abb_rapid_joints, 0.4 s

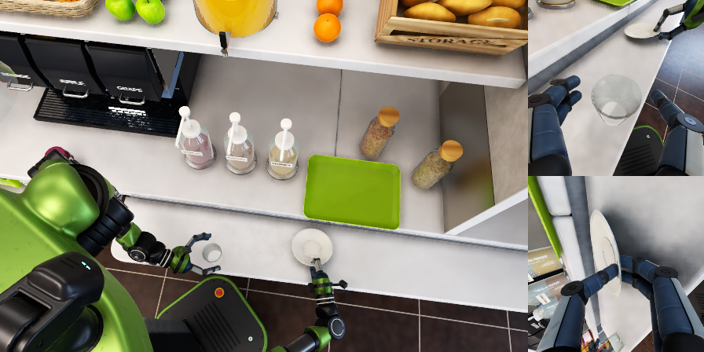R joints 8 0 63 103 -72 60, 511 -73 36, 39 69 -61, -30 -53 -79, 0, tips 0 -3 142, 12 10 143, -12 9 143. L joints -77 -59 108 -138 -23 -103, 231 166 91, 83 -24 -50, -28 -96 0, 98, tips 0 58 146, 12 -57 147, -12 -57 147. Torso joints 775. Camera 233 -151 1402, 22 31 -92, 80 -60 -1
T_ROB_R: MoveAbsJ [7.8,-0.3,63.1,102.7,-71.7,60.2], vmax, fine, tool0;
T_ROB_R: g_MoveTo 0.0;
T_ROB_R: Set_thumb [0.0,-2.9,141.9];
T_ROB_R: Set_index [11.5,10.0,143.1];
T_ROB_R: Set_middle [-11.5,9.1,142.8];
T_ROB_L: MoveAbsJ [-76.5,-58.9,108.2,-137.7,-22.8,-103.2], vmax, fine, tool0;
T_ROB_L: g_MoveTo 98.0;
T_ROB_L: Set_thumb [0.0,58.3,145.9];
T_ROB_L: Set_index [11.5,-56.8,146.6];
T_ROB_L: Set_middle [-11.5,-56.9,146.6];
Set_torso [774.5];

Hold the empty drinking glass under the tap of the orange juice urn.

T_ROB_R: MoveAbsJ [12.3,-0.3,59.3,115.1,-85.1,54.7], vmax, fine, tool0;
T_ROB_R: Set_thumb [0.0,18.7,127.6];
T_ROB_R: Set_index [11.5,-7.5,134.3];
T_ROB_R: Set_middle [-11.5,-8.9,133.2];
T_ROB_L: MoveAbsJ [-75.7,-56.5,103.9,-142.2,-23.8,-98.8], vmax, fine, tool0;
T_ROB_L: g_MoveTo 98.5;
T_ROB_L: Set_thumb [0.0,58.5,145.9];
T_ROB_L: Set_index [11.5,-57.1,146.7];
T_ROB_L: Set_middle [-11.5,-57.1,146.7];
